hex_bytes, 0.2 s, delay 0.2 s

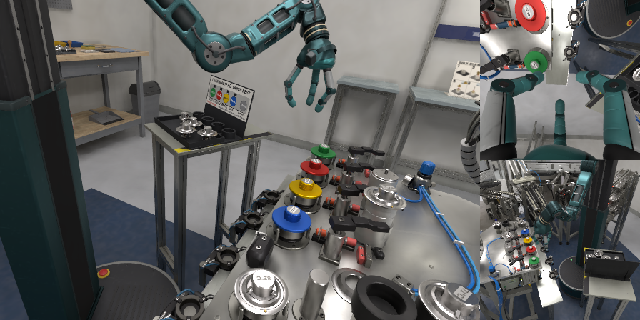R 200 174 754, 0 100 0, -60 0 80, 61, tips 0 -38 152, 33 19 152, -33 19 152. Base. Camera 338, 4 43 90, 100 -10 0

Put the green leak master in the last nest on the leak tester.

done
